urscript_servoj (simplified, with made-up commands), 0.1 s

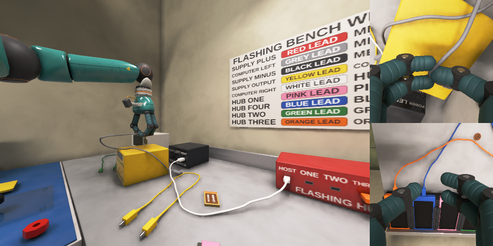R joints 96 123 -56 118 118 -98 -51, 334 -440 231, 0 0 -100, 26 96 0, 22, tips 0 -20 146, 12 19 147, -12 19 146. L joints 97 78 -59 87 -85 99 117, 549 348 138, 0 0 -100, 10 100 0, 0, tips 0 8 129, 12 -4 131, -12 -4 130. Torso joints 408. Base. Head 22 0. Camera 183 34 190, 93 37 0, 37 -93 0
right: servoj([1.6788, 2.1551, -0.9725, 2.0565, 2.0566, -1.7116, -0.8836])
right: rq_move(211)
right: set_thumb([0.000, -0.020, 0.146])
right: set_index([0.012, 0.019, 0.147])
right: set_middle([-0.012, 0.019, 0.146])
left: servoj([1.6979, 1.3615, -1.0352, 1.5233, -1.4824, 1.7192, 2.0484])
left: rq_move(255)
left: set_thumb([0.000, 0.008, 0.129])
left: set_index([0.012, -0.004, 0.131])
left: set_middle([-0.012, -0.004, 0.130])
set_torso([0.408])
set_base([0.000, 0.000, 0.0000])
set_head([0.3833, 0.0001])

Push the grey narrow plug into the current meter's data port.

right: set_middle([-0.012, 0.020, 0.147])
left: servoj([1.6735, 1.3729, -1.0354, 1.5596, -1.4823, 1.6955, 2.0688])
left: set_thumb([0.000, 0.000, 0.125])
left: set_index([0.012, 0.003, 0.127])
left: set_middle([-0.012, 0.002, 0.127])
set_head([0.3806, 0.0001])
